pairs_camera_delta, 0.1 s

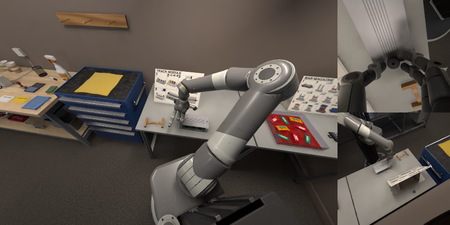R 95 29 881, 0 63 77, -50 67 -55, 34, tips 0 -30 176, 30 27 178, 0 27 178, -30 124 157. Base. Camera 787, 0 -63 -78

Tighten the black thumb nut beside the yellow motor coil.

position x=+0 y=+0 z=+0 rotation rx=+0.0 ry=-0.1 rz=-0.2 grip=-1 thumb thumb_x=+0 thumb_y=+0 thumb_z=+0 index index_x=+0 index_y=+0 index_z=+0 middle middle_x=+0 middle_y=+0 middle_z=+0 ring ring_x=+0 ring_y=-1 ring_z=+1 | base forward=+0 left=+0 turn_left=+0.0
